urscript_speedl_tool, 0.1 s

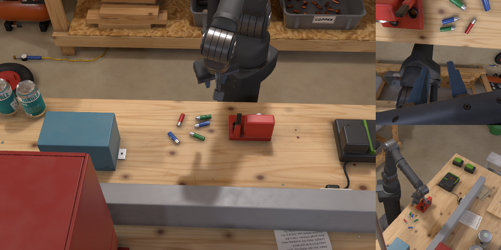R 64 917 844, 1 93 36, -96 11 -27, 32. Camera 1123, -1 80 60, 100 1 0

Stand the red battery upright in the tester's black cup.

speedl(in_tool([0.067, 0.163, 0.135, 0.36, -0.47, 0.74]), a=5)
rq_move(181)
